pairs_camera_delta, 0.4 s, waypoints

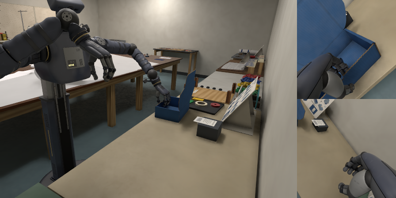R -176 -84 726, -3 94 34, 99 7 -9, 31, tips 15 24 124, 21 70 125, 4 70 126, -13 71 121, -28 72 109. L 95 36 1366, -2 94 33, -77 -23 60, 29, tips 15 -25 125, 21 -69 125, 4 -69 125, -12 -68 122, -27 -71 109. Base. Camera 1347, 3 -94 -34

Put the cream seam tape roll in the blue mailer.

R: position x=+0 y=+0 z=+0 grip=+1 thumb thumb_x=+0 thumb_y=+0 thumb_z=+0 index index_x=+0 index_y=+0 index_z=+0 middle middle_x=+0 middle_y=+0 middle_z=+0 ring ring_x=+0 ring_y=+0 ring_z=+0 little little_x=+0 little_y=+0 little_z=+0 | L: position x=+0 y=-16 z=-5 grip=+1 thumb thumb_x=+0 thumb_y=+0 thumb_z=+0 middle middle_x=+0 middle_y=+0 middle_z=+1 ring ring_x=+0 ring_y=-1 ring_z=+0 little little_x=+0 little_y=-1 little_z=+0 | base forward=+0 left=+0 turn_left=+0.0
